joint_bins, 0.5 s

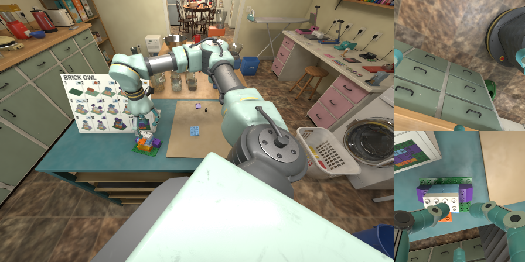R joints 97 50 -96 108 -120 106 35, 474 -254 1009, 0 0 -100, -99 17 0, 57, tips 0 -22 147, 20 12 146, -56 32 147. L joints 103 80 -84 117 -129 134 -101, 358 429 1095, 0 0 -100, 0 -100 0, 142, tips 0 82 147, 71 -41 147, -71 -41 147. Torso joints 404. Base. Head -54 50. Camera 71 -61 1434, 38 -52 -77, -81 -59 0

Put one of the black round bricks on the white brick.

130 174 121 135 124 126 101 78 128 128 128 128 128 128 140 121 128 128 128 128 128 128 128 128 255 128 128 128 128 128 128 128 128 128 128 128 128 128 128 128
